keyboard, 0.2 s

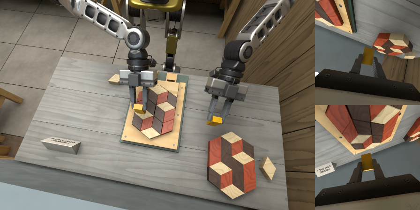R -72 511 189, -3 66 -75, 97 -15 -17, 29. L 176 510 144, -24 55 -80, 97 16 -18, 29. Base. Camera 641, -2 94 35, 100 2 0

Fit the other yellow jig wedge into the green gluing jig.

R> x29 L> x29 B -58 0 0.0
